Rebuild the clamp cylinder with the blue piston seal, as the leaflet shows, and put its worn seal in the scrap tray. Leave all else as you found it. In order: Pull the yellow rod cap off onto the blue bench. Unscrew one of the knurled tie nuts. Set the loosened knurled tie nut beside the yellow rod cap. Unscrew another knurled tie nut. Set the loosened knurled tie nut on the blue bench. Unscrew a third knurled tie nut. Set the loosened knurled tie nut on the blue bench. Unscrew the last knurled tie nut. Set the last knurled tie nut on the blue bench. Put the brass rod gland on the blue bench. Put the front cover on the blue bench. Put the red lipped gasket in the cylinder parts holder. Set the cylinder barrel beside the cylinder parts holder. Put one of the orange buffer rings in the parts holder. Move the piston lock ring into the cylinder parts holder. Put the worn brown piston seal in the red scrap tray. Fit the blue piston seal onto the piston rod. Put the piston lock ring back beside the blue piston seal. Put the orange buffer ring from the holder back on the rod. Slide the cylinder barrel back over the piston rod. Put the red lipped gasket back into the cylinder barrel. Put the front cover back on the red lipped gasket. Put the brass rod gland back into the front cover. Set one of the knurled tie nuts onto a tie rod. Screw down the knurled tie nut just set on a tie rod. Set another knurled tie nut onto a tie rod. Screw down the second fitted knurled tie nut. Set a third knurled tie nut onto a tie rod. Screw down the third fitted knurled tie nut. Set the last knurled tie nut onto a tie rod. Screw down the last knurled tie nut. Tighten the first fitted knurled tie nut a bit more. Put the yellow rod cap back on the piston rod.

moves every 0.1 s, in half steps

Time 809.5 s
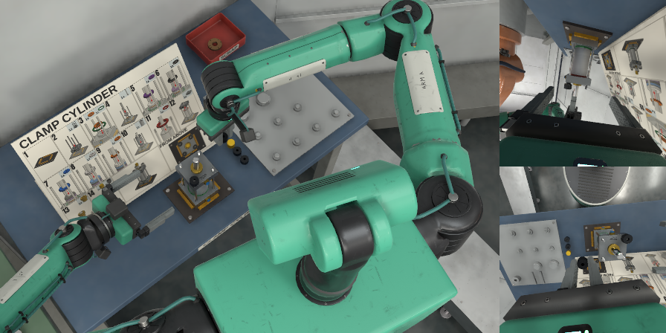C565 R491815412501600499429500430020e579749439 L456827385573521565433501574109e380776273

R433508479501492503500
R453514484499492502500
R475518492
R492520497
R503512499
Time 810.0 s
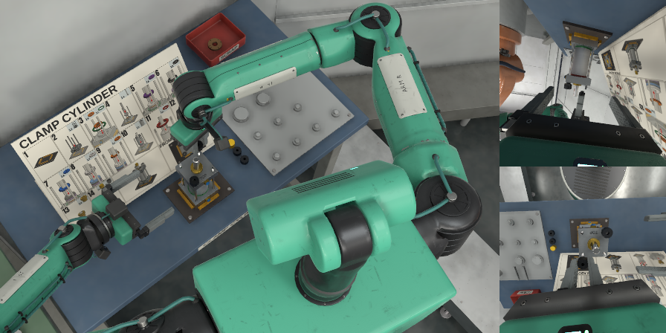C565 R479819409500600499433500426020e567752437 L456827385573520565433501574109e380776273

R503504499500498500500
R503498499
hold
hold
R502498501
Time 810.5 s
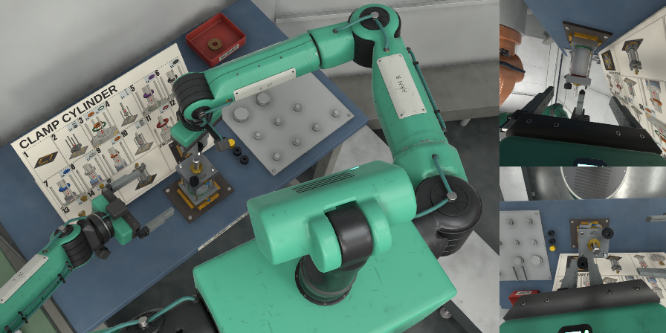C565 R479820409500600499434500425020e567752437 L456827385573520565433501574109e380776273

R502500501
R503502499
R503504499
R503504499
R504504499
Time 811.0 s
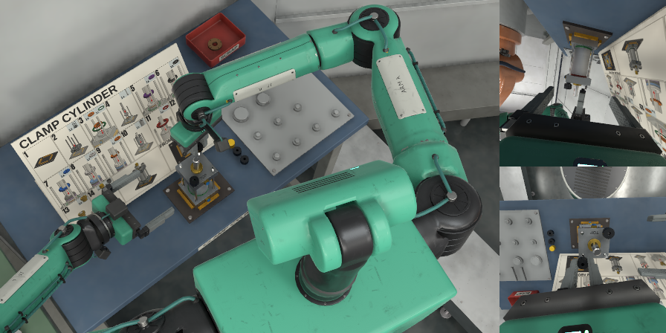C565 R479821409500600499434500425020e567753437 L456827385573520565433501574109e380776273

R504504499
R503506499
R503504499
R503502499502500501500
hold
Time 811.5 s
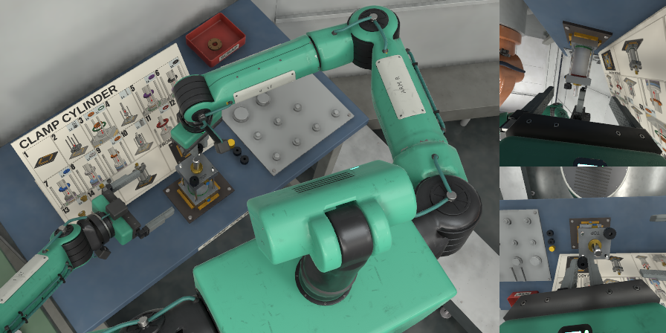C565 R479823409500600500433500425020e567753437 L456827385573520565433501574109e380776273

R503500497
hold
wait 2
R502500501
R502502501
R503502499498500499500
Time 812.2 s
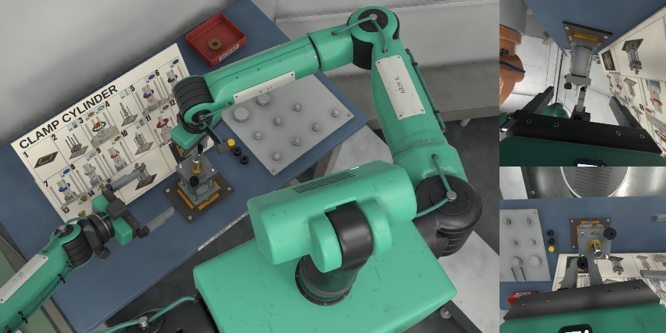C565 R479823409500600500434500425020e567754437 L456827385573520565433501574109e380776273

R503502499
hold
R503500499
hold
R503500499
R503500499
